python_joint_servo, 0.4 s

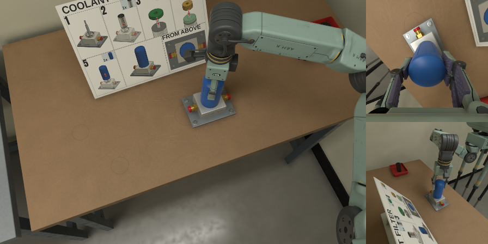R joints 17 115 -81 88 -65 99 2, 670 272 142, 0 0 -100, 96 -29 0, 58. Torso joints 604. Base. Camera 260 433 883, 38 -7 -92, -16 -99 1
arm.servo_j([0.296, 2.003, -1.417, 1.538, -1.140, 1.722, 0.030])
arm.gripper.move(0.058)
torso.move(0.604)
base.move(0.000, 0.000, 0.000)

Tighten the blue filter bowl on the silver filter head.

arm.servo_j([0.298, 2.011, -1.430, 1.535, -1.129, 1.713, 0.956])
arm.gripper.move(0.049)
